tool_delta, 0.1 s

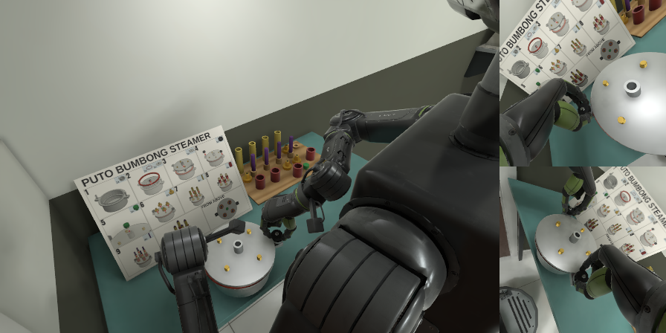R 39 546 399, -1 100 -1, -96 0 28, 10, tips 14 30 124, 16 65 125, 7 45 62, -10 43 56, -22 42 50. L -159 547 338, 0 100 0, 45 0 -89, 16, tips 18 -32 124, 23 -61 125, 6 -64 126, -10 -41 60, -21 -40 55. Base. Camera 1470, -4 62 78, 100 6 0

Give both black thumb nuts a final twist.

R500499500500500500490t506518495i503481494m500500501r500499500l501500500 L499500500500500500484t498494499i499502499m500504499r500499498l500500498 B500500500
